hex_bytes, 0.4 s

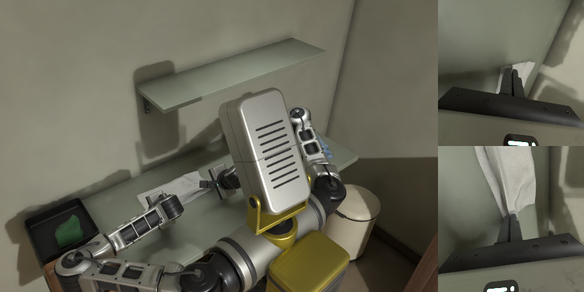R -26 895 953, -40 71 58, -40 -70 59, 2. L -220 895 822, -40 71 58, -40 -70 58, 2. Base. Camera 917, 0 60 80, 100 0 0

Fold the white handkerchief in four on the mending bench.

8007F47F57FC80E800DEB7F480B8057F6801800DE7800800800
